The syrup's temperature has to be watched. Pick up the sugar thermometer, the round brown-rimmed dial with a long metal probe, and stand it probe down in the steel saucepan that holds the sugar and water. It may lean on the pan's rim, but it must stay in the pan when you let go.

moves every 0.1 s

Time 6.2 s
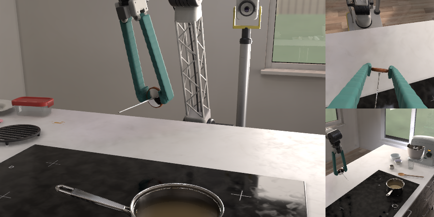C516 R495570530524596513576489436069e524482635

R508482452500518491500
R509483451500518491500
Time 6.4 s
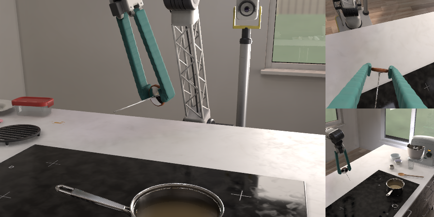C516 R496566520530595510566486427069e520486627

R508485450500518491500
R508487449500519491500
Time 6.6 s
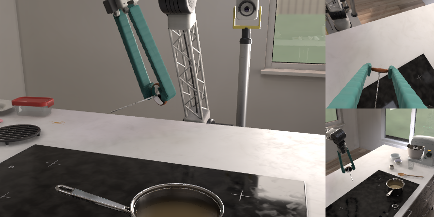C516 R498562510536593506556484418069e515489619

R508488450500519491500
R508488449499519491500
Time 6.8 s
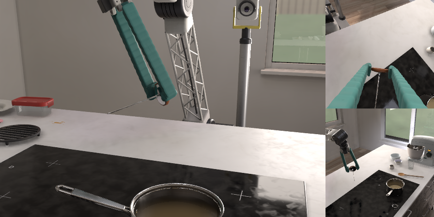C516 R500560499542591502543482412069e512493612

R509489448499518491500
R509489449499518491500
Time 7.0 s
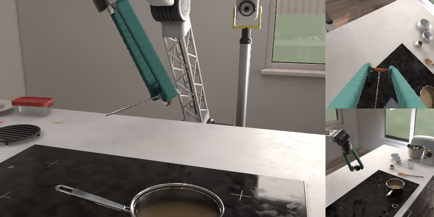C516 R502557488546589496530480407069e508497605

R509491448499519491500
R508492448499519491500
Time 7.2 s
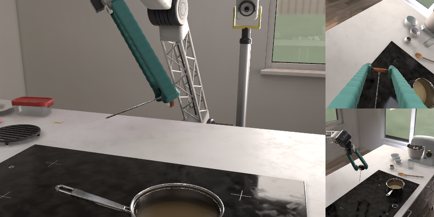C516 R504555477550586490517480404069e506500600

R509493447499519491500
R509493447499519491500
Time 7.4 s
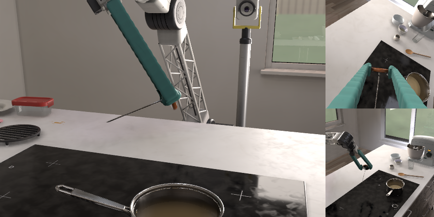C516 R506554466553583484503480402069e503504595

R509493448499519491500
R508494447499519492500
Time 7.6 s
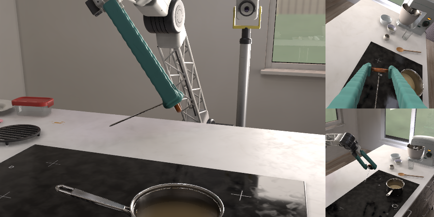C516 R508553455555581478489481403069e502507590

R508495447499519492500
R508496447499519492500
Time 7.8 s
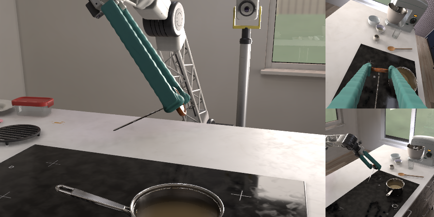C516 R509552444555578471475483405069e502509587

R507496447498519492500
R508497447498520492500
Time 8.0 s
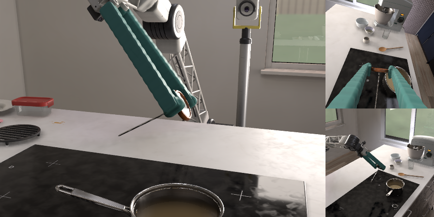C516 R511551433555575464462485409069e502512583

R508498447498520492500
R507498448499520492500
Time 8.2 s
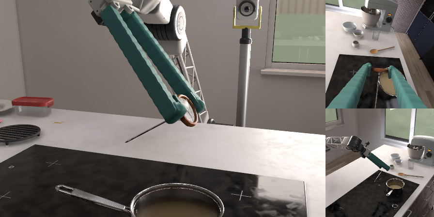C516 R512551422554572457449487415069e503513581

R507499447499519493500
R508500446499519493500
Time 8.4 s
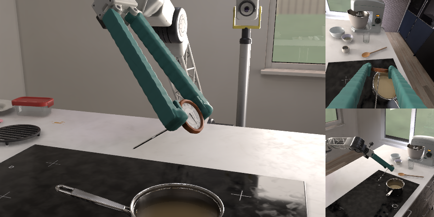C516 R514551411551570451438491422069e504514578

R509502446498520493500
R509503448498520493500
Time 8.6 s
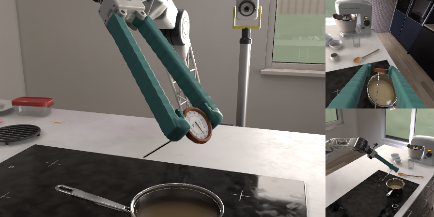C516 R516552400548568444428495431069e506516575

R508505449498518493500
R507507451499515494500
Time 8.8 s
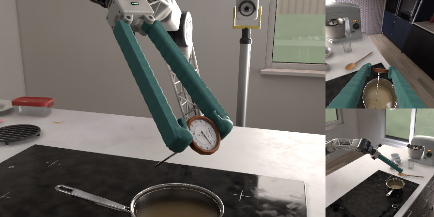C516 R518553389544566439420499440069e509518573

R506508458499510496500
R505506468498506498500
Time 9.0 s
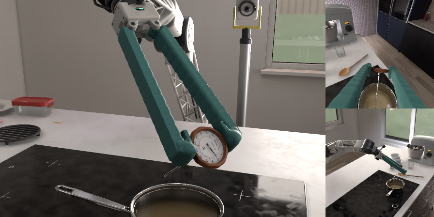C516 R519555381542565437416501445069e510522567

R503503482
hold
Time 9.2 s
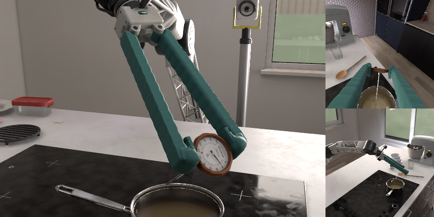C516 R520555378542564435416500446069e511524565

hold
hold
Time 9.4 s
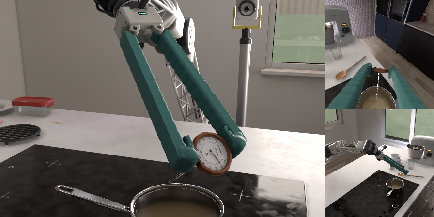C516 R519555378541563435416500446069e511523566

R498510501
R496520501
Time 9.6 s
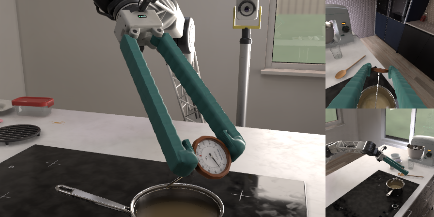C516 R519558378541564435416500446069e511523566

R495527504
R494531507
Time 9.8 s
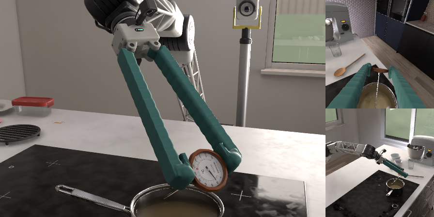C516 R518564379542563435416500446069e511520569

R494533509
R495532510
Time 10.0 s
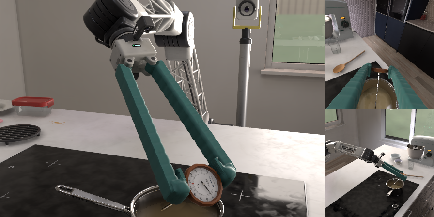C516 R516571381542562434416500446069e511518572

R496528509
R496524507
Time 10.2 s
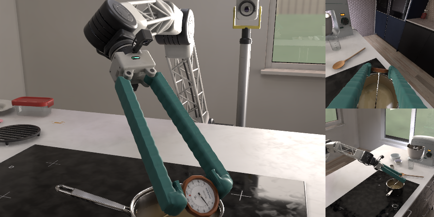C516 R515577383542563434416500446069e511516574

R497517505
R498511503
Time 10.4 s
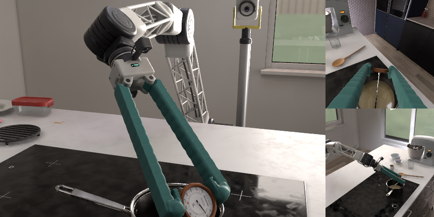C516 R515580384542563435416500446069e511515575

R499505501501500501500
hold
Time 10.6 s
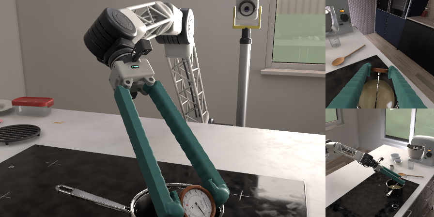C516 R515581384541564435416500446069e511515575

R500500500
hold
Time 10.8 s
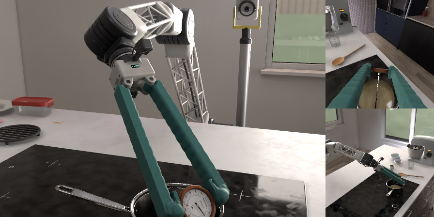C516 R515581384541564435416500446069e511515575

R500500500500500500523
hold
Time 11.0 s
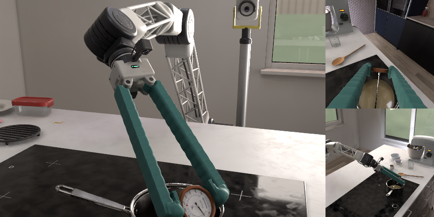C516 R515581384541564435416500446069e511515575

hold
hold
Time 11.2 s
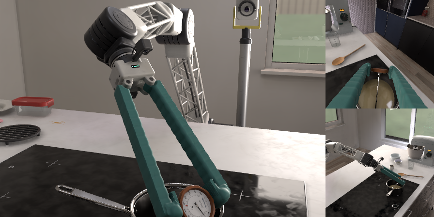C516 R515581384541564435416500446079e511515575

hold
hold
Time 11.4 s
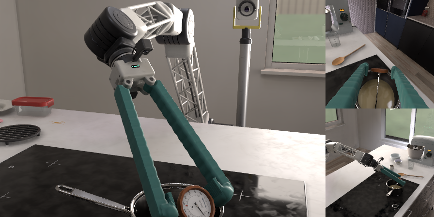C516 R515581384541564435416500446092e511515575

R499498501500500500538
R496492507
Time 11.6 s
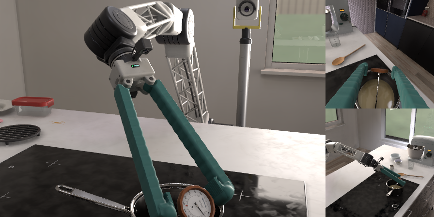C516 R514581384541564435416500446101e511515575

R491484514
R486472521
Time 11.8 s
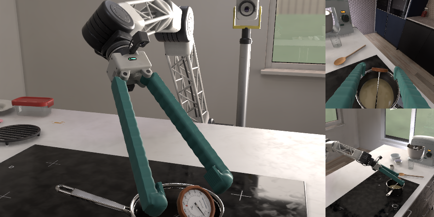C516 R512576388541564435416500446118e511513577

R483465525
R484458526
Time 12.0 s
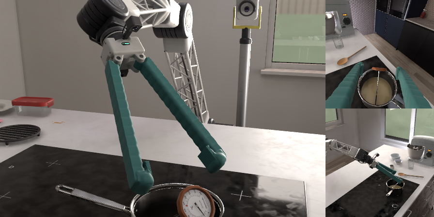C516 R508568393541564435415500447130e510510582

R485458524
R489464519
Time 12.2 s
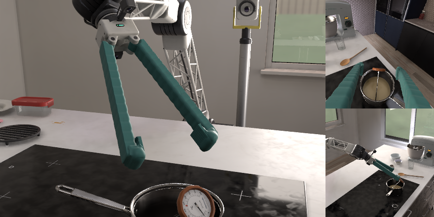C516 R505560398541564435415500447130e509508585

R493471513
R496485506
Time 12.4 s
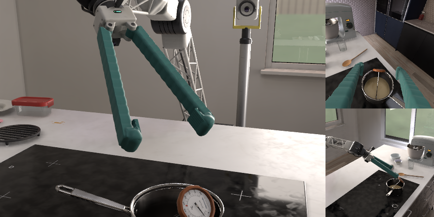C516 R504554400541564435415500447130e508507587

R498495502
hold
